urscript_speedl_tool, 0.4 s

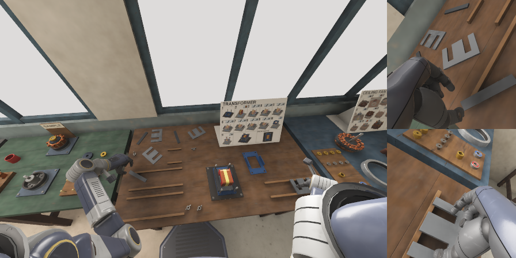R 591 702 216, -1 98 19, 100 -1 9, 44, tips 15 4 125, 15 83 125, 6 43 74, -10 41 66, -22 40 59. L -356 672 293, 0 100 0, -43 0 -90, 18, tips 15 -24 124, 15 -70 126, 6 -43 74, -10 -40 66, -21 -40 59. Base. Camera 1542, 0 76 65, 100 0 0

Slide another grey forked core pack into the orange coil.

speedl(in_tool([-0.002, 0.000, 0.003, 0.00, 0.00, 0.00]), a=5) # right
rq_move(177) # right
set_thumb([0.000, 0.014, 0.000]) # right
set_index([0.000, -0.012, 0.000]) # right
set_middle([0.000, 0.000, 0.000]) # right
set_ring([0.000, 0.000, 0.000]) # right
set_little([0.000, 0.000, 0.000]) # right
speedl(in_tool([0.000, 0.000, 0.000, 0.00, 0.00, 0.00]), a=5) # left
rq_move(208) # left
set_thumb([0.000, 0.000, 0.000]) # left
set_index([0.000, 0.000, 0.000]) # left
set_middle([0.000, 0.000, 0.000]) # left
set_ring([0.000, 0.000, 0.000]) # left
set_little([0.000, 0.000, 0.000]) # left
set_base([0.000, 0.000, 0.000])
